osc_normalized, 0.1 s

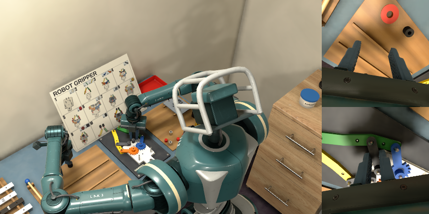R 477 -23 31, -1 0 -100, -74 -67 0, 15. L 479 337 108, 0 0 -100, 51 -86 0, 52. Base. Camera -429 694 1386, 51 -49 -71, -67 -74 3

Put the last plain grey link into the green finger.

[0.002, 0.001, -0.002, 0.000, 0.006, -0.001, 0.47, 0.000, 0.000, 0.000, 0.000, 0.000, 0.000, 0.05, 0.000, 0.000, 0.000]
